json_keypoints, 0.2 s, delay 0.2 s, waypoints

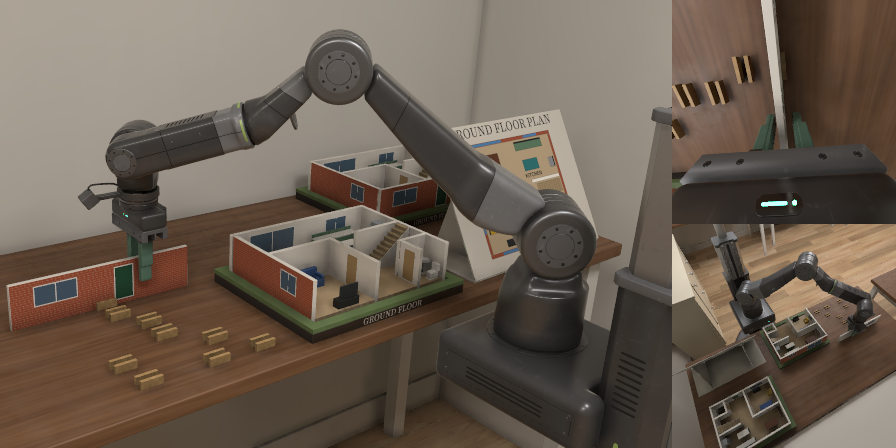R 567 463 850, 0 0 -100, 100 -1 0, 24. Base. Camera -667 1121 1460, 70 -63 -35, -65 -76 6
{"arm": {"points": [566.9, 463.8, 970.0, 545.6, 463.4, 849.9, 589.4, 463.1, 850.1]}, "base": [0.0, 0.0, 0.000]}

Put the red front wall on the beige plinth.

{"arm": {"points": [567.2, 463.6, 968.5, 557.8, 463.2, 848.4, 577.8, 463.0, 848.5]}, "base": [0.0, 0.1, 0.000]}
